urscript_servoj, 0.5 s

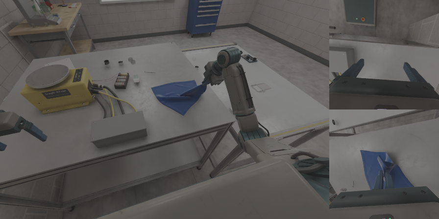R joints 31 31 105 37 -109 -80, 627 -399 1033, 40 7 -91, -92 2 -40, 4. L joints -26 143 123 123 -40 31, 451 378 1090, 0 0 -100, 0 100 0, 110. Torso joints 783. Camera 129 -21 1490, 62 -18 -76, -28 -96 0
servoj([0.5391, 0.5381, 1.8241, 0.6423, -1.9002, -1.3882]) # right
rq_move(245) # right
servoj([-0.4564, 2.4908, 2.1553, 2.1455, -0.7042, 0.5422]) # left
rq_move(0) # left
set_torso([0.783])

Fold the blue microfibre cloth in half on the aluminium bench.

servoj([0.4737, 0.5928, 1.8336, 0.7829, -1.9142, -1.1501]) # right
rq_move(255) # right
servoj([-0.4573, 2.4919, 2.1550, 2.1458, -0.7034, 0.5421]) # left
